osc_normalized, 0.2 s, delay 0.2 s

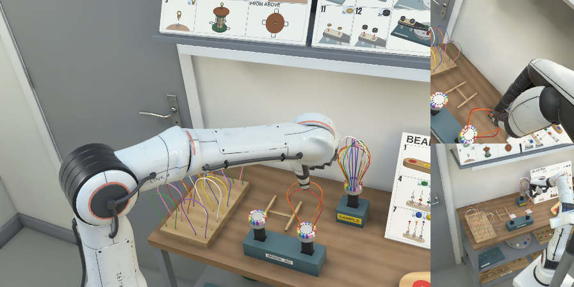R 496 -314 280, 13 2 -99, 99 -1 13, 0, tips 21 55 176, 23 75 179, 9 62 97, -14 58 87, -30 57 79. Base. Camera -477 -362 1098, 79 21 -57, 15 -98 -14

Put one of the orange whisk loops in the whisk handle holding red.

[0.010, 0.000, -0.009, 0.000, 0.000, 0.000, 1.00, 0.000, 0.000, 0.000, 0.000, 0.000, 0.000, 0.000, 0.000, 0.000, 0.000, 0.000, 0.000, 0.000, 0.000, 0.000, 0.000, 0.000, 0.000]
